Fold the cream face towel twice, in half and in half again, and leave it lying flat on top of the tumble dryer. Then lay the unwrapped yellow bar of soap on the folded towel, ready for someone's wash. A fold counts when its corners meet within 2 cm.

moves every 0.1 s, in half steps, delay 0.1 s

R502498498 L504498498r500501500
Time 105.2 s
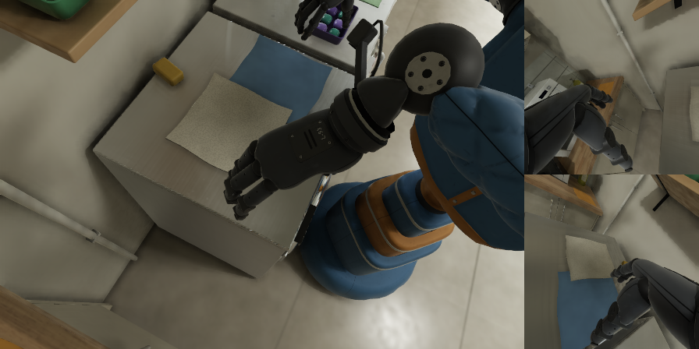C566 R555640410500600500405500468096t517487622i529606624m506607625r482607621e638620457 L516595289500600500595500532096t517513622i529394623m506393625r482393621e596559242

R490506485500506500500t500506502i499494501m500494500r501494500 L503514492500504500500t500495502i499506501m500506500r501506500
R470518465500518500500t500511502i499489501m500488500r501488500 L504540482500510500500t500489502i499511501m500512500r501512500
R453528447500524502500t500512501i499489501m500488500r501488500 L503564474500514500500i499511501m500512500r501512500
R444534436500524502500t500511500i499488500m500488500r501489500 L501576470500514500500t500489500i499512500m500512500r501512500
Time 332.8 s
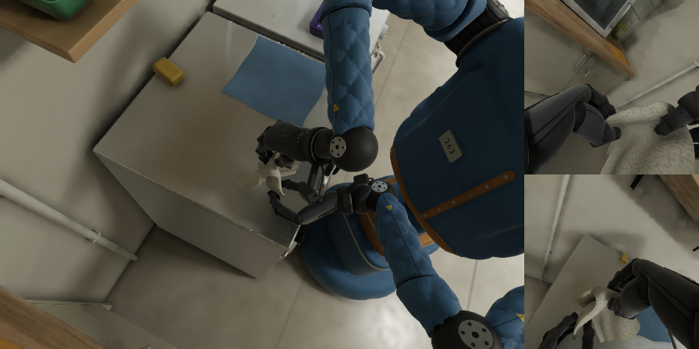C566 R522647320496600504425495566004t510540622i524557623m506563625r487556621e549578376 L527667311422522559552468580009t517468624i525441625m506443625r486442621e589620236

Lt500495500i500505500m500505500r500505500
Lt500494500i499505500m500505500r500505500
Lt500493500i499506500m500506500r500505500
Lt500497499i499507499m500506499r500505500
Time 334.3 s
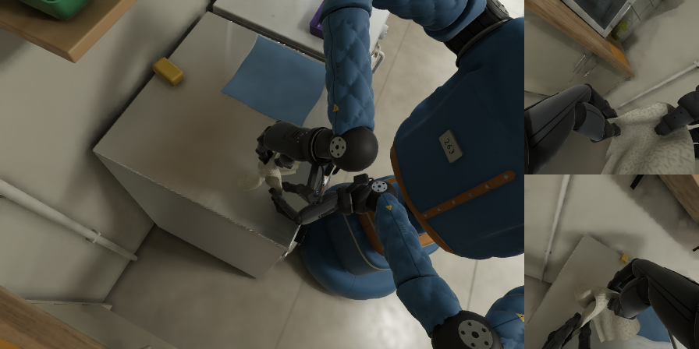C566 R522647320496600504425495566004t510540622i524557623m506563625r487556621e549578376 L527667311422522559552468580002t516465625i524446626m506449626r487453621e589620237

R504444500e512472503 L508432497
R504442500e522452498 L510430497
R502440500e522456498 L508428497
R502440500e518468502 L508430497
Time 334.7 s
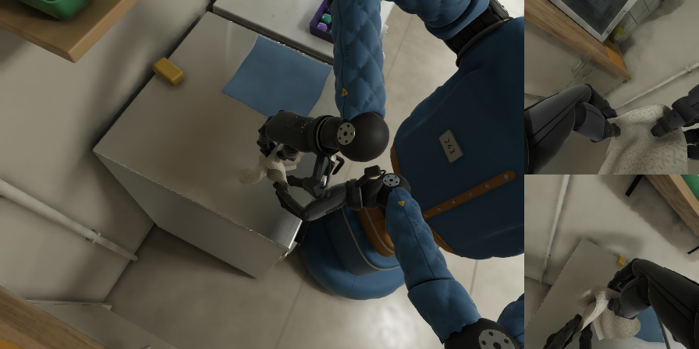C566 R522635320496600504425495566004t510540622i524557623m506563625r487556621e553569377 L528652310422522559551468580002t516465625i524446626m506449626r487453621e590610233

R502446500e518470500 L508436497
R502452500e523464496 L508442499
R504472500 L506464501
R504488500
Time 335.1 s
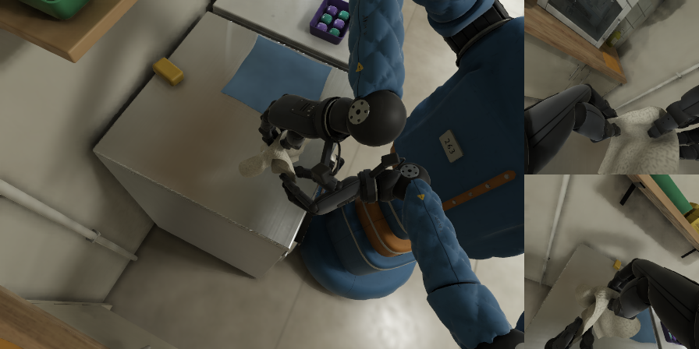C566 R522625320496600504425495566004t510540622i524557623m506563625r487556621e557562377 L530640310422522559552468580002t516465625i524446626m506448626r487453621e591602231

L500498500
hold
hold
L504496500
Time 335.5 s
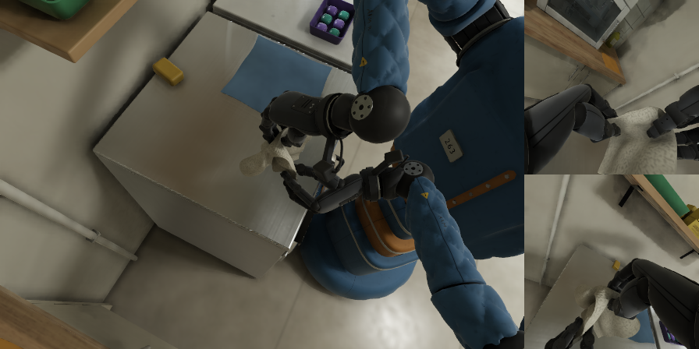C566 R522625320496600504425495566004t510540622i524557623m506563625r487556621e557562377 L529639309422522559552468580002t516465625i524446626m506448626r487453621e591603231

hold
R502498500
hold
hold
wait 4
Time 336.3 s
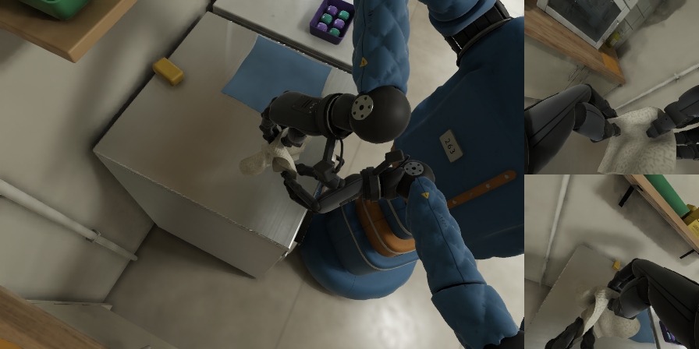C566 R522625320496600504425495566004t510540622i524557624m506563625r487556621e557562377 L530639309422522559552468580002t516465625i524446626m506448626r487453621e591602231

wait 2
Ri499485494
Rt509522492i499489496m500490497r500497498
Rt508505498i500498499m500495498r500502499
Rt507492502i501506501m500500499r499507500
Rt507491501i501506501m500501499r499508500
Rt505492501i501506501
Ri500503500r500502500
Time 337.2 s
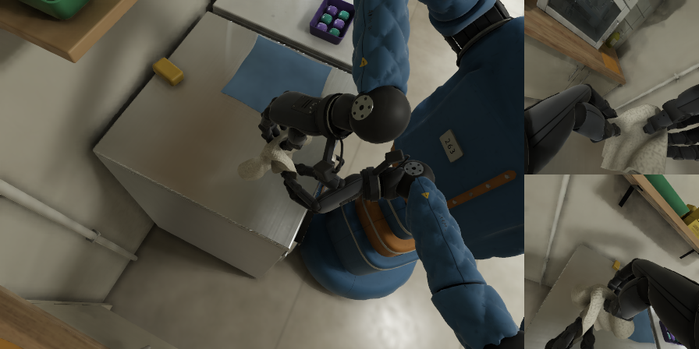C566 R522625320496600504425495566015t517532623i525563625m506563624r486563621e557562377 L530639309422522559552468580002t516465625i524446626m506448626r487453621e591602231

Rt500499500i500501500
Rt499498500i500502500m500503500r500502500
Rt499497500i500503500m500504500r500504500
hold
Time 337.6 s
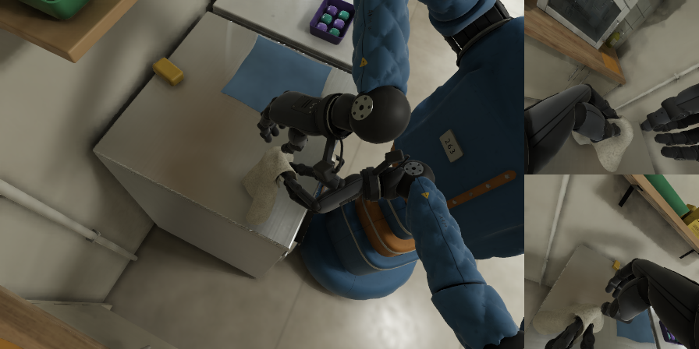C566 R522625320496600504425495566019t518529624i525565625m506564624r486564621e557562377 L530639309422522559552468580002t516465625i524446626m506448626r487453621e591602231

hold
Rt500497500i500502500m500502500r500502500
Rt500496500i500504500m500504500r500504500
Rt500496500
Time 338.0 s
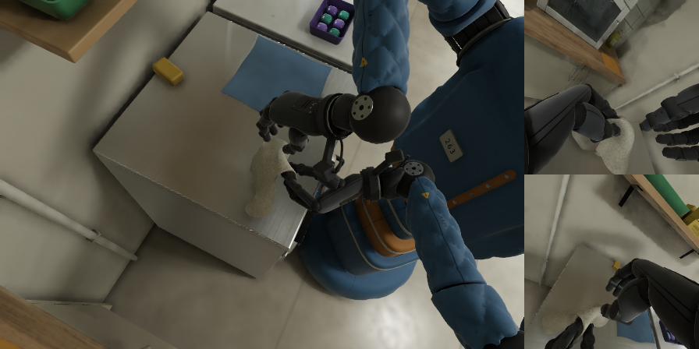C566 R522625320496600504425495566025t517526624i525568625m506568624r486568621e557562377 L530639309422522559552468580002t516465625i524446626m506448626r487453621e591602231

hold
Ri500501500r500501500
hold
R504496502498500502500t500498500i500502500m500502500r500502500
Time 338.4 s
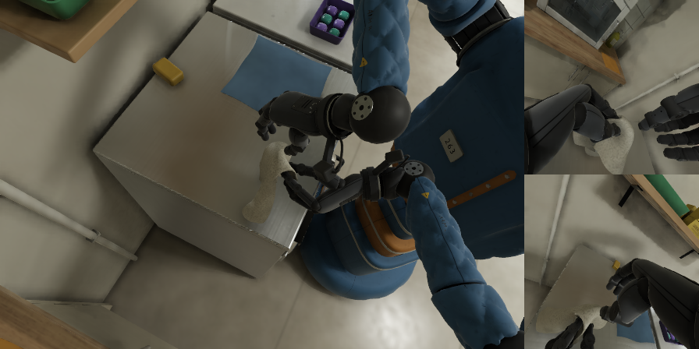C566 R522625320496600504425495566033t517522624i526571625m506571624r485572621e557562377 L530639309422522559552468580002t516465625i524446626m506448626r487453621e591602231

R508486515494496503500t500492500i501508500m500508500r499508500
R511476527487490505500t500488500i501512500m500512500r499512500
R512474539485488506500
R509478545485488506500 L502496500498502500500
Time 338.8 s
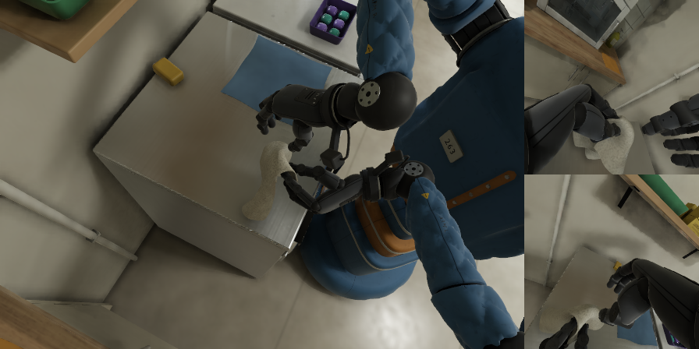C566 R523622323493600497422497562051t517513624i527581625m506581624r484581621e558560388 L530639309422522559552468580002t516465625i524446626m506448626r487453621e591602231

R505486549485488506500 L497492494492512503500e509468487
R501494550485486506500 L490486485483522506500e518440478
R497502550485486506500 L486480478477528506500e527430473
R495508548485488506500 L488480479475530505500e529432477
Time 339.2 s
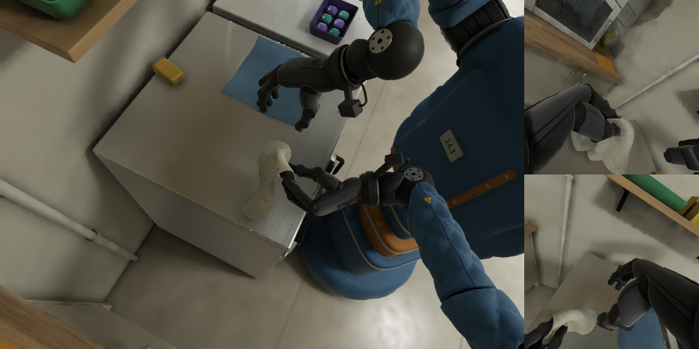C566 R523620334489598485416499554057t517510624i527583625m506584624r484584621e560563407 L528638308429525565561477576002t516465625i524446626m506449626r487453621e594592228

R493512548485488506500 L486478478477528508500e530430481
R491518545485488504500 L486480478477528506500e529436489
R489520543485488504500 L486478478477528506500e529442495
R492522541485488506500 L486476478477528506500e529448493
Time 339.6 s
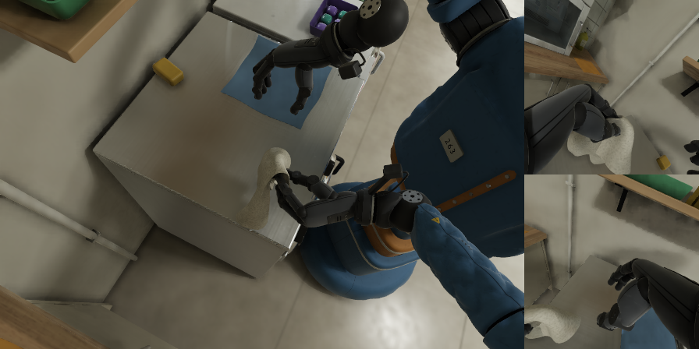C566 R520623344487595472411501546057t517510624i527583625m506584624r484584621e563571424 L525634304442534574577492563001t516465625i524446626m506449626r487453621e601578225

R494528540485488506500 L486478478477528506500e525462493
R492530535485488506500 L486476480477528508500e523466494
R491534531485488506500 L486480480477528506500e518472500
R491536529485488506500 L486478482477528506500e516474502
